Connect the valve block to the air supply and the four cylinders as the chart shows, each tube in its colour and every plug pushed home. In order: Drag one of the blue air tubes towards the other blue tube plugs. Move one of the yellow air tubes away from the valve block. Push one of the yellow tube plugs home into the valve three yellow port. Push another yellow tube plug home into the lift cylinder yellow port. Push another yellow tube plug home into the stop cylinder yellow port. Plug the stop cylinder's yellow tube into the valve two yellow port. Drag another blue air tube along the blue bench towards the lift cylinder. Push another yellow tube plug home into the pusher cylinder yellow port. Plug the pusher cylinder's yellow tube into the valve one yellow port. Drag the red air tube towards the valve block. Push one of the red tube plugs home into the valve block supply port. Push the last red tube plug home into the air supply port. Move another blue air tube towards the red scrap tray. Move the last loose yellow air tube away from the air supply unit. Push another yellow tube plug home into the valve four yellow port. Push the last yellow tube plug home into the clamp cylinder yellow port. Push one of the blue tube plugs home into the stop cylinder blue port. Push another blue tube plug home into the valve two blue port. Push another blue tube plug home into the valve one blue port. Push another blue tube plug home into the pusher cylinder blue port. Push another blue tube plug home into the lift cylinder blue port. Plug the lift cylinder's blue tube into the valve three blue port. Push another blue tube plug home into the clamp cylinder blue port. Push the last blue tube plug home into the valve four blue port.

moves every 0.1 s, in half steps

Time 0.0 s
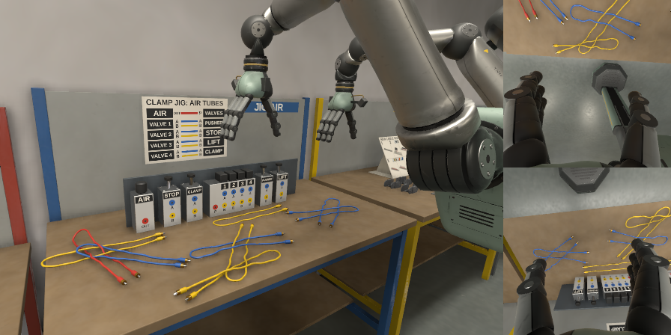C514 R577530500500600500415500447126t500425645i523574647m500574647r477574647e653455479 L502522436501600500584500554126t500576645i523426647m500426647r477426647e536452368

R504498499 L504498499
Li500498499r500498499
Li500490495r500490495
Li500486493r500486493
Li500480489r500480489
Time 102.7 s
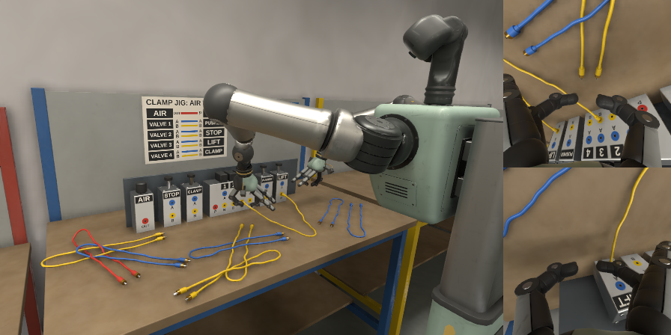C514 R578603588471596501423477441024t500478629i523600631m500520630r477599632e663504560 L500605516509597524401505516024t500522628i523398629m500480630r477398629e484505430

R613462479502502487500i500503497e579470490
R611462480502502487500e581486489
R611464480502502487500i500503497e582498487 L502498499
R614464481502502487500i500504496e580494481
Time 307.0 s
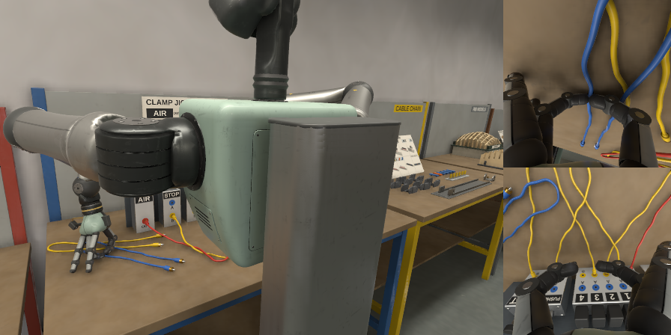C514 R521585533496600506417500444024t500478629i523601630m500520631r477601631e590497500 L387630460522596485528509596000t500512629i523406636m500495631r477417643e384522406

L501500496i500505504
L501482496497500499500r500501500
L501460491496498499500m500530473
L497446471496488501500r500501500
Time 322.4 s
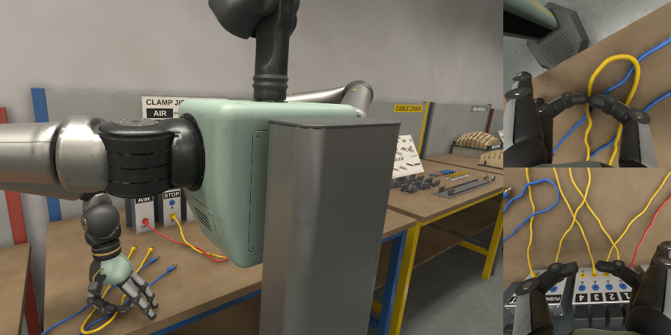C514 R521585533496600506417500444024t500478629i523601630m500520631r477601631e590496500 L426627396512599493401512497000t500511629i523413641m500495632r477422645e370524355

hold
hold
R486502488501504502500
R467506475503510501500 Lt500486489i500496497m500523480r500494497
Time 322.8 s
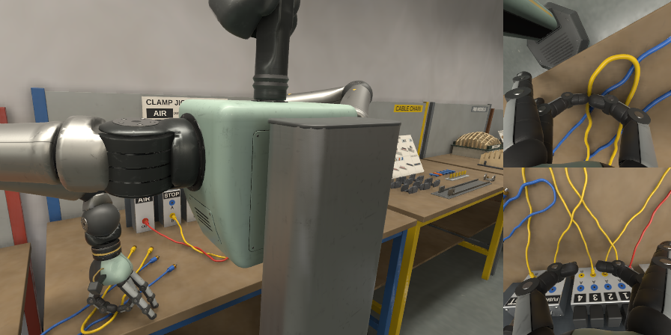C514 R520586532495600506417499445024t500478629i523601630m500520631r477601631e589496501 L426627396512599493401512497000t500511629i523413641m500495632r477422645e370524355

R444510461503512503500 Lt500499496i500490492m500504493r500486492
R423512449503514503500 Lt500509500i500489492m500488498r500477485
R412514440505514503500 Lt500511501i500489492m500485499
R407516437505514503500e410490520 Lt500512501i500491493m500483500r500487490
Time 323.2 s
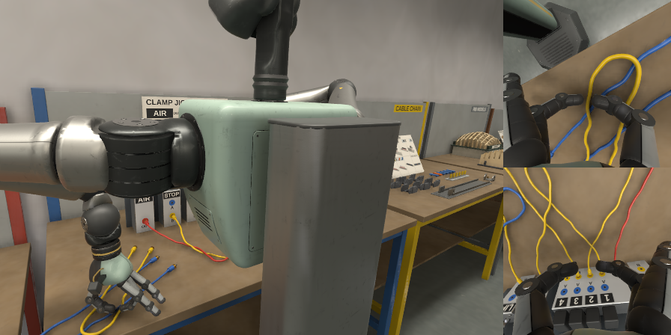C514 R502589520495599510411500455024t500478629i523601630m500520631r477601631e577495505 L426627396512599493401512497015t500518629i523401633m500485630r477402632e370524355

R406516435503514503500e404490516 Lt500507500m500491501r500494495
R406516433504516505500e397494512 L502496499t500503500m500497501
R409516437504516505500e397500505 L502482499502498499500
R407516437504514505500e391504499 L497466499502496499500m500501500
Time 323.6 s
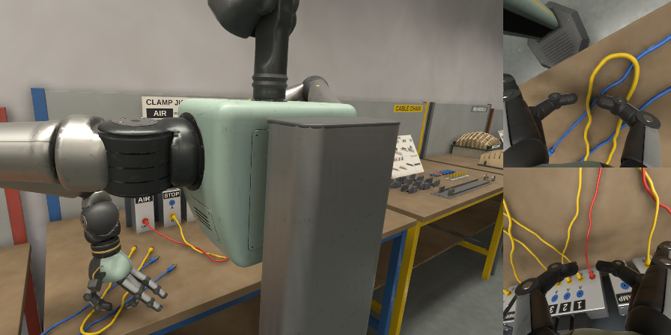C514 R480593507494599514406499466024t500478629i523601630m500520631r477601631e555494507 L426625397513599494401512496025t500522629i523398630m500479631r477398629e370523355

R409518437503514503500e386508492 L474452504503492501500
R409516437503514503500e386510484 L447442512503486503500
R406516435506514505500e385514475 L424442518504480505500
R406518435506516505500e387518468 L410444520504478507500
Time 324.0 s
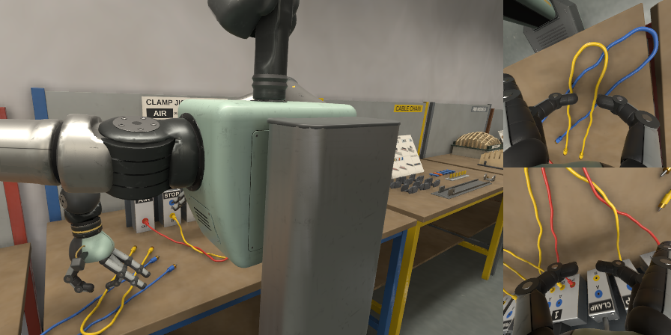C514 R459597493494598518403498476024t500478629i523601630m500520631r477601631e530495503 L413613400510599498402510485025t500522629i523398629m500480630r477398629e372519342

R407516437503516503500e391520461 L404446522506478506500
R407516439503514503500e394514450 L404448522504478507500
R409518437506514505500e392500431 L405446524504478507500
R409518437506514505500e396504424 L405446524504480507500
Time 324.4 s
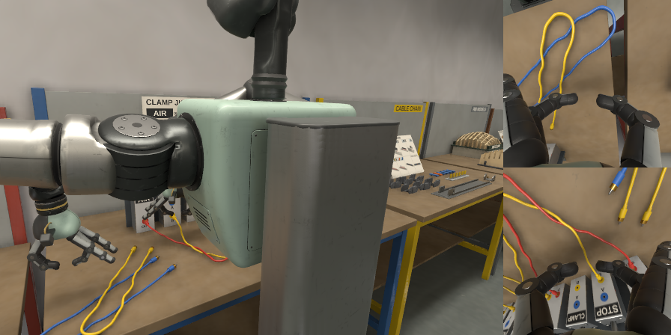C514 R438601479494597522401497488024t500478629i523601630m500520631r477601631e506498492 L391601405506600503405507469025t500522629i523398629m500480630r477398629e375517333

R412516440506514505500e408522426 L404446522504478507500
R420520446503514503500e421532430 L409448523502478508500e499472511
R438528457503512503500 L411448524502480508500e499462517
R457532470503508503500 L417450522502482508500e500462519
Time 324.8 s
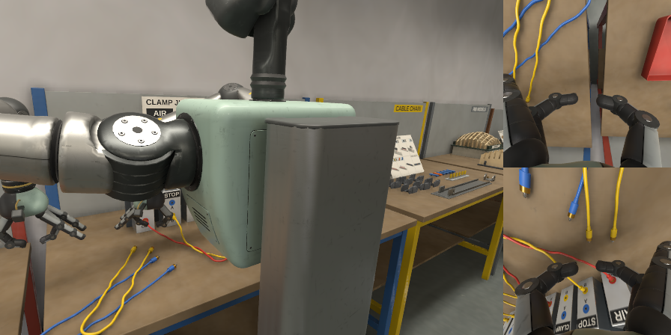C514 R422607469495597525400496497024t500478629i523601630m500520631r477601631e488503476 L370591410501600506411504455025t500522629i523398629m500480630r477398629e375512333

R478534484503506503500 L430458518502484508500e500468519
R496530495 L444468516502486508500e499476517
R504516499 L461476510502488506500
L478484505501490504500
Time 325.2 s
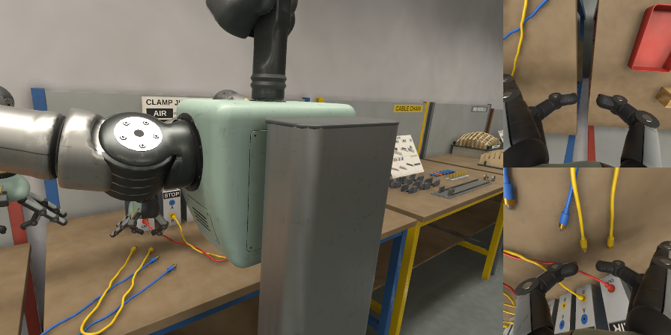C514 R420612468495596526400495499024t500478629i523601630m500520631r477601631e484508473 L358585413497600508416501446025t500522629i523398629m500480630r477398629e375507336

L492492502
L500496500501498502500
hold
hold
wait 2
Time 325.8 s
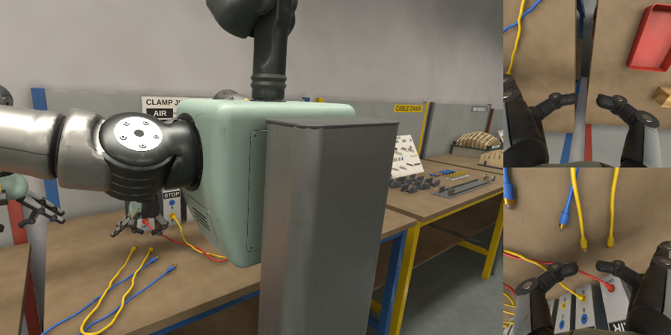C514 R420612468495596526400495499024t500478629i523601630m500520631r477601631e484508473 L357584413496600508417501445025t500522629i523398629m500480630r477398629e375507336

R504498501 L504498501
R505500503 L505496503
hold
R504498501
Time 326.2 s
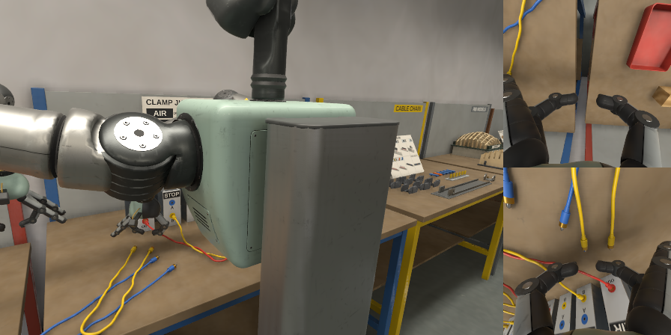C514 R420612468495596526400495499024t500478629i523601630m500520631r477601631e484508473 L358584414496600508417501445025t500522629i523398629m500480630r477398629e375506337

hold
hold
R506510500501502502500
R507524502499502504500
R509536503500500506500
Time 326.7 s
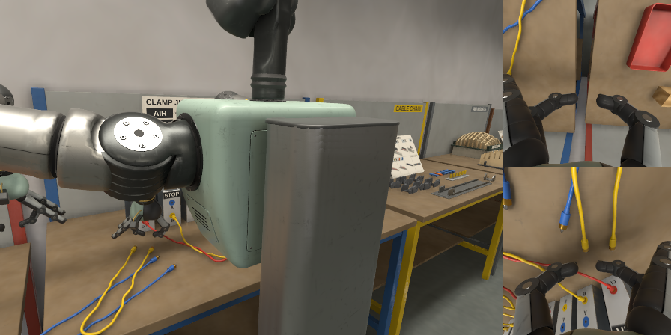C514 R421615468494596526400494500024t500478629i523601630m500520631r477601631e485510474 L358584413496600508417501445025t500522629i523398629m500480630r477398629e375506337

R509540503500500506500e505536515
R509540501499500504500e505546515
R506536500499500504500e503538510
R504532501e498528501
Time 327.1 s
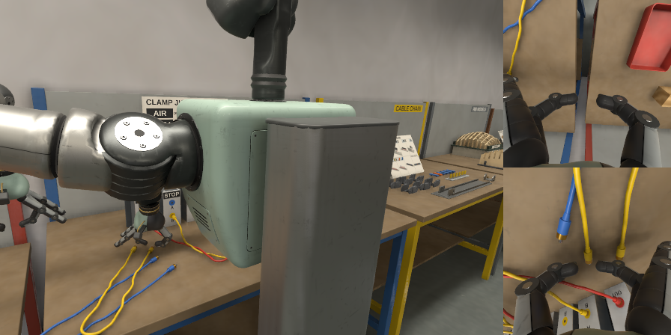C514 R422623469491596526400490500024t500478629i523601630m500520631r477601631e486517478 L358584414496600508417501445025t500522629i523398629m500480630r477398629e375506337

R504524499e497522499
R502516499e497522499
R504512499e501520502
R504506499e501516502
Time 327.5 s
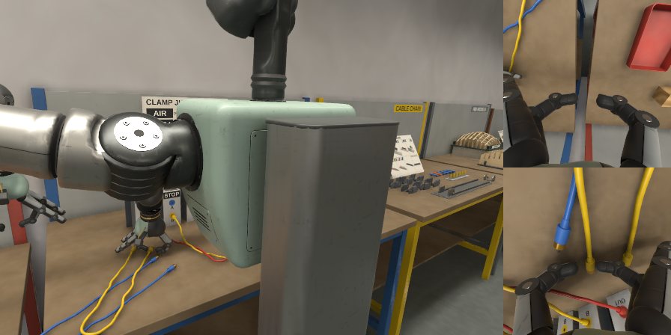C514 R422628469490596526401490500024t500478629i523601630m500520631r477601631e486522478 L358584413496600508417501445025t500522629i523398629m500480630r477398629e375506337

R504502499
R508500499
R515502500e504512507
R519502500e507512510
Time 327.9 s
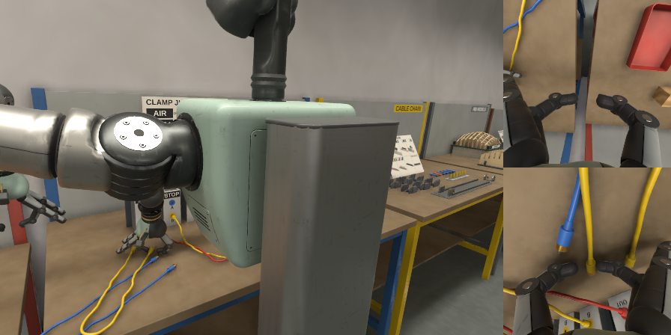C514 R423629469490596526401490500024t500478629i523601630m500520631r477601631e487523479 L358584413496600508417501445025t500522629i523398629m500480630r477398629e375506337

R519502500
R516502499
R514504498t500499501
hold
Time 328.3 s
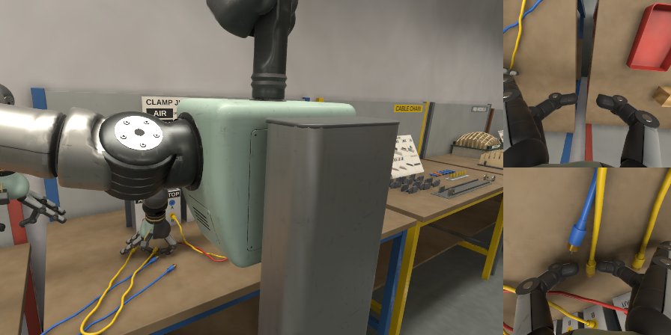C514 R426630469490596526401490500022t500480628i523601630m500520631r477601631e489524481 L358584414496600508417501445025t500522629i523398629m500480630r477398629e375506337

R506502500
Rt500497502
hold
Rt500499502m500498500r500502498
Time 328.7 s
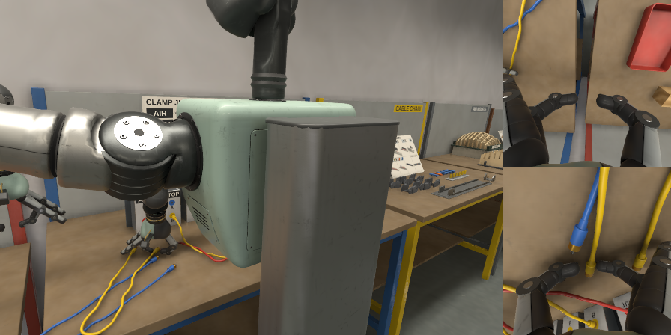C514 R426630469490596526401490500022t500480628i523601630m500520631r477601631e489524481 L358584413496600508417501445025t500522629i523398629m500480630r477398629e375506337

R504504499501500496500t500503502m500495500
R504506499501500489500
Rt500503501m500495500r500502498
Rt500502501m500495500
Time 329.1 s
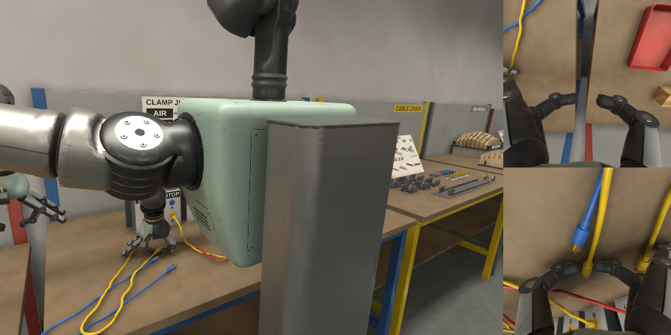C514 R427630469495596526400495500016t500483628i523601630m500516631r477600631e487524479 L358584413495600508417501445025t500522629i523398629m500480630r477398629e375506337

Rt500502501m500495500
Rt500502501m500495500
Rt500501499i500501499m500494497r500502498
Rt500509495i500498501m500484489r500499500
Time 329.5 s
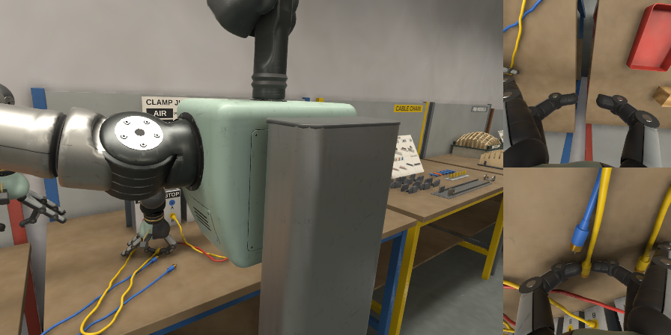C514 R427630469495596526400495500011t500484628i523601631m500512631r477600632e487524479 L358584414496600508417501445025t500522629i523398629m500480630r477398629e375506337

Rt500515490i500495504m500475480r500497503
Rt500517489i500493506m500474479r500494504
Rt500518489i500492506m500474482r500495504
Ri500491507m500475483r500494504
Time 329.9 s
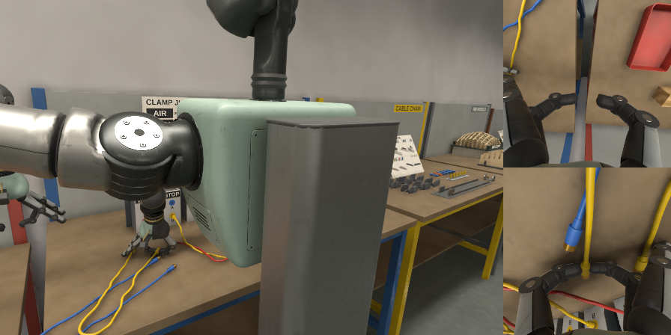C514 R426630469494596526400494500007t500485627i523599633m500509628r477594636e487524479 L358584413496600508417501445025t500522629i523398629m500480630r477398629e375506337

Rr500493504
Ri500494505r500494504
Ri500504496r500505496
R504504501i500509492r500513490
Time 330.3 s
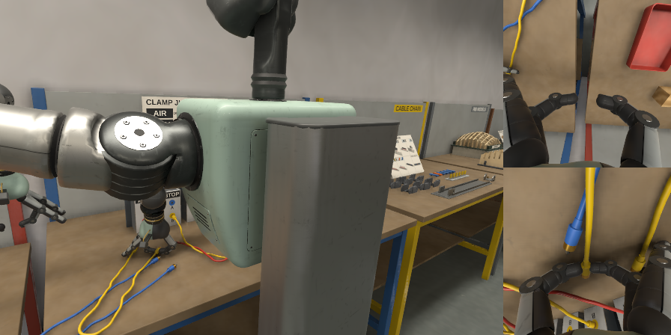C514 R426630469494596526400493500007t500485627i523598633m500510629r477590639e487524480 L358584413496600508417501445025t500522629i523398629m500480630r477398629e375506337

Ri500511490r500517486
Rr500511491
Ri500504496r500504496
Ri500498502r500499501
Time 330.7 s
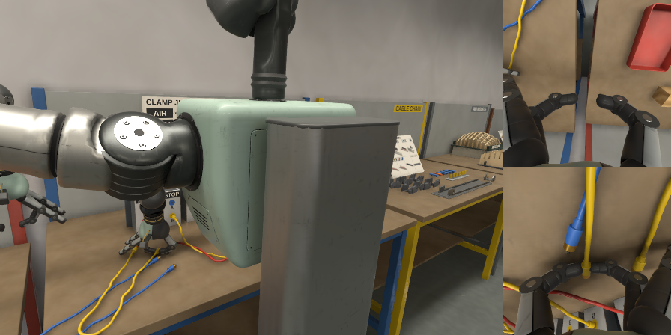C514 R426630469495596526400494500007t500486627i523607624m500510629r477605627e487524479 L358584413496600508417501445025t500522629i523398629m500480630r477398629e375506337

Ri500496504
hold
hold
hold
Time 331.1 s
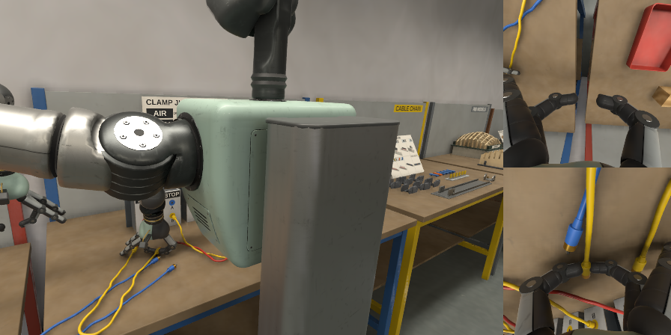C514 R426630469495596526400495500007t500486627i523604628m500510629r477604628e487524479 L358584413496600508417501445025t500522629i523398629m500480630r477398629e375506337

R504478501500498500500
R506450500501496502500 L505500503
R517424495499492504500 L516504512501506502500
R533412485499484504500e528422523 L531508526503510501500
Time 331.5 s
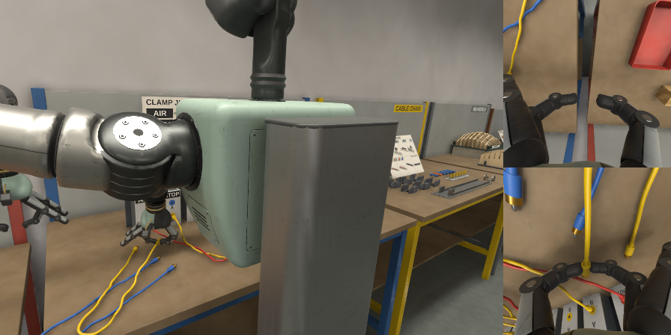C514 R429618468492596525400493495007t500486627i523604628m500510629r477603628e490518482 L359585416495600508415501447025t500522629i523398629m500480630r477398629e375506338

R562428472500472506500e544418532 L549514548505514503500
R588458460499462511500e561442546 L562522562505516503500
R602482457495458516500e574470556 L568526571507516502500
R604496457491458519500e589506568 L570526574507518502500
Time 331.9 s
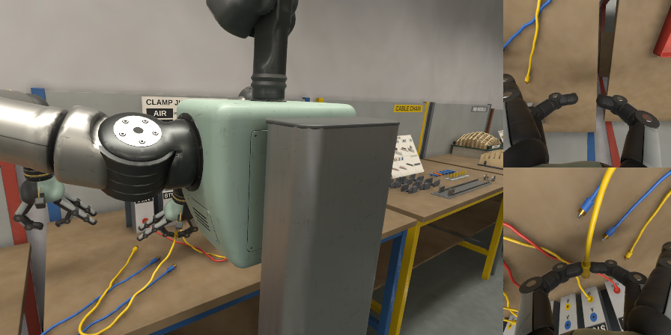C514 R447610460476595519407483468007t500486627i523604628m500510629r477603628e503505492 L372590429495599513410501457025t500522629i523398629m500480630r477398629e373503347

R592504458490460520500e593528567 L569528573507518502500
R576508463489466518500e590534558 L569528573506518500500
R554508472492476513500 L568526571508518499500
R534504483495482510500 L567526571508518499500
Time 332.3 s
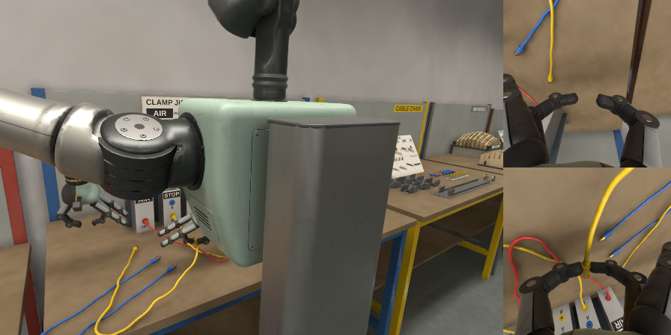C514 R461612453461592506419469449007t500486627i523604628m500510629r477603628e521510504 L387597446496598518405502470025t500522629i523398629m500480630r477398629e373501363

R518502490497490505500 L568528569508516499500e508500579
L569528573508516499500e511502581
L568528569508518498500e515508579
L565530567508518498500
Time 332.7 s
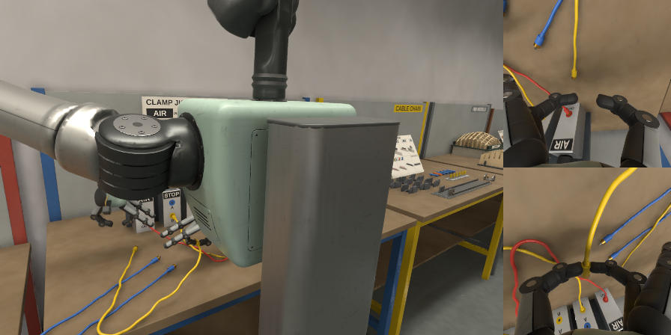C514 R462612452460591504421468447007t500486627i523604628m500510629r477603628e524512506 L401603462500597523402504483025t500522629i523398629m500480630r477398629e375502380

L553534555506514498500
L540540540504512499500
L521536519504508501500
L508532504
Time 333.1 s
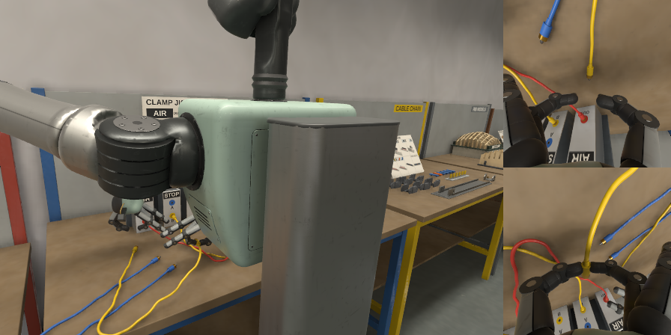C514 R462612452460591504421468448007t500486627i523604628m500510629r477603628e524512506 L408612469502597525401505490025t500522629i523398629m500480630r477398629e378507391

L501518497
hold
hold
hold
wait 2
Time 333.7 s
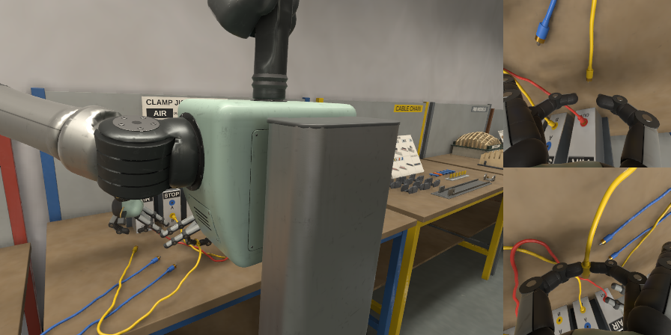C514 R462612452460591504421468448007t500486627i523604628m500510629r477603628e524512506 L408613469502597526401505490025t500522629i523398629m500480630r477398629e377508391

R501500497
hold
hold
hold
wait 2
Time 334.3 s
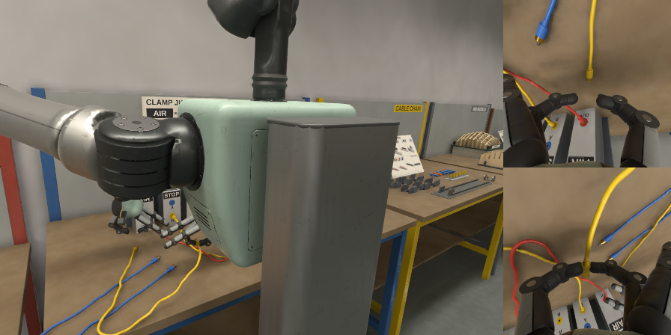C514 R462612452460591504421468448007t500486627i523604628m500510629r477603628e524512506 L408613469502597526401505490025t500522629i523398629m500480630r477398629e377508391

L501512497
L501526497500498500500
L503538497502496499500
L503544497502496499500
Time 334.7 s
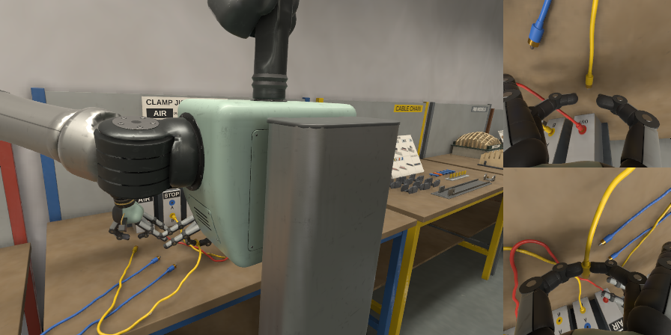C514 R462612452460591504421468448007t500486627i523604628m500510629r477603628e524512506 L408620469502596526401505489025t500522629i523398629m500480630r477398629e377512392

L503544495e501522510
L503540497500498500500
L502532499
L501528497
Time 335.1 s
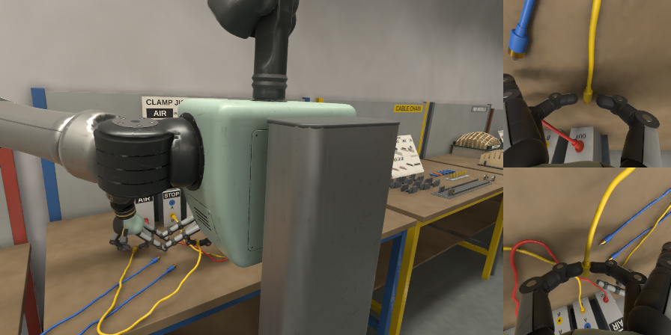C514 R462612452460591504421468448007t500486627i523604628m500510629r477603628e524512506 L408628468502597526401505487025t500522629i523398629m500480630r477398629e377516394

L501520497
L502512499
L502506499
L504504499
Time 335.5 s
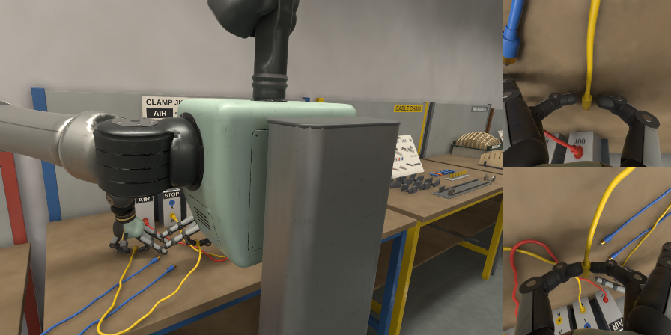C514 R462612452460591505421468447007t500486627i523604628m500510629r477603628e524512506 L408630468502596526401505487024t500522628i523398629m500480630r477398629e377518394

Lt500500501
hold
Lt500499501m500502500
L503504497t500496501m500505500
hold
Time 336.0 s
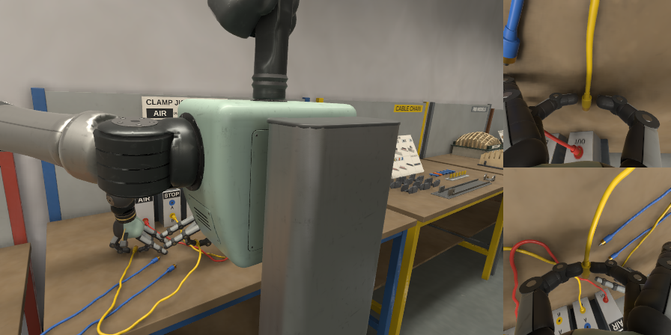C514 R462612452460591504421468448007t500486627i523604628m500510629r477603628e524512506 L408630468501596526401505487022t500521628i523398629m500481630r477398629e377518394

Lm500505500
Lt500497501m500505500
Lm500505500
Lt500497501m500505500
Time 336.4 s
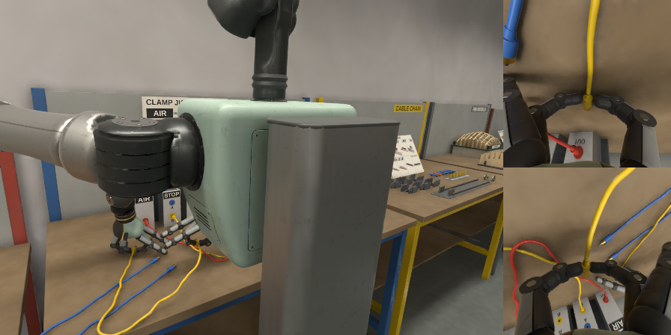C514 R462612452460591504421468448007t500486627i523604628m500510629r477603628e524512506 L408630468501596526401505487013t500518628i523398629m500487631r477398629e377518394

Lt500497501m500505500
Lt500501501m500501500
Lt500495497i500501501m500511493r500503502
Lt500488492i500504504m500521484r500506505
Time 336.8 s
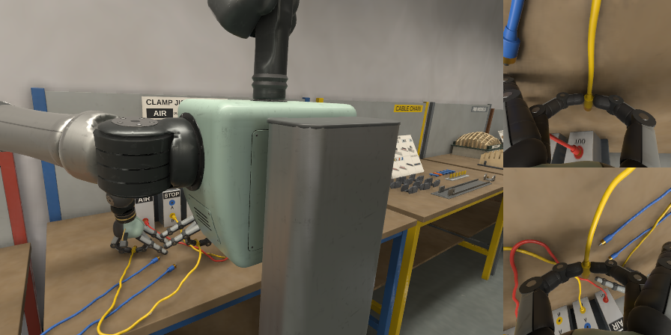C514 R462612452460591504421468448007t500486627i523604628m500510629r477603628e524512506 L408630468502596526401505487010t500517628i523398629m500489630r477398629e377518394

Lt500482488i500507506m500527477r500506505
Li500508506m500525480r500506505
Lt500482490m500526480r500506505
Li500507506r500507505
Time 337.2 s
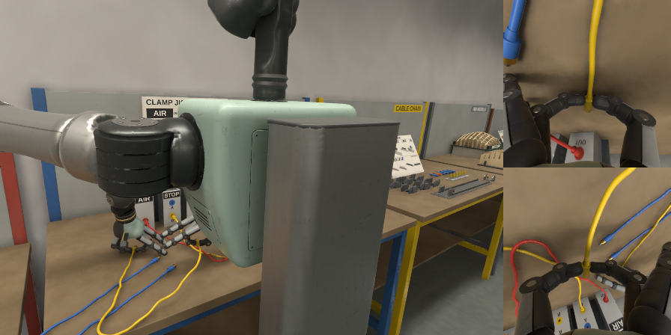C514 R462612452460591504421468448007t500486627i523604628m500510629r477603628e524512506 L408631468502596526401506487006t500515627i523401632m500491629r477405635e377519394

Li500496496m500527480r500493494
Li500493494r500490491
Li500491491
Li500494495
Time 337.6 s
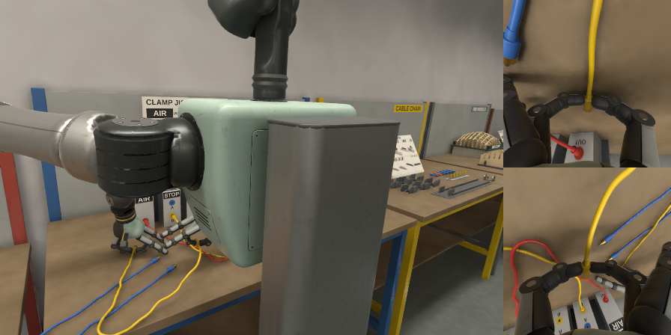C514 R462612452460591504421468448007t500486627i523604628m500510629r477603628e524512506 L408631468502596526401506487006t500515627i523396627m500490629r477399630e377519394

Li500499500
Li500503503
Li500504504
hold
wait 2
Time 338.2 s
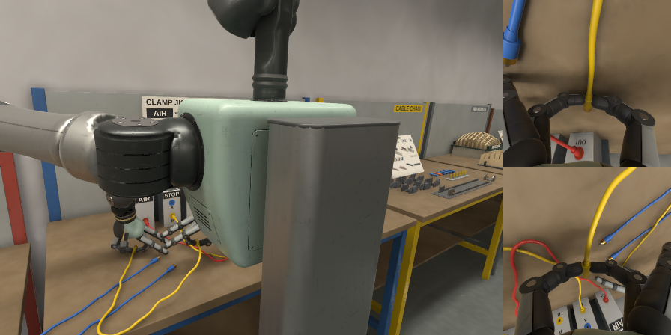C514 R462612452460591504421468448007t500486627i523604628m500510629r477603628e524512506 L408631468502596526401505487006t500515627i523396628m500490629r477397628e377519394

R514498517
R527496540
R545494561
R556492577499498498500e620492523
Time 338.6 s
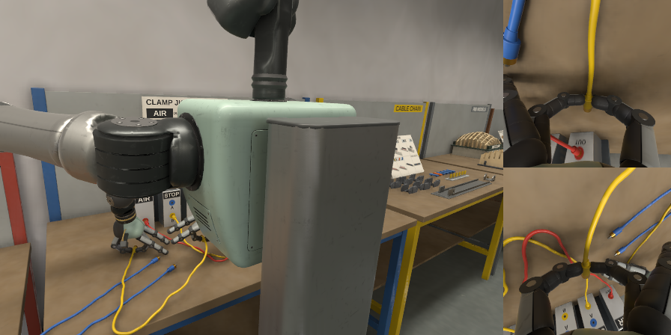C514 R467612460460591505421468448007t500486627i523604628m500510629r477603628e537513509 L408631468502596526401505487006t500515627i523397628m500490629r477397628e377519394

R561492586501500497500
R561492586 L501498497
R561492586501500497500 L501478497
R562492590 L502450499499498498500
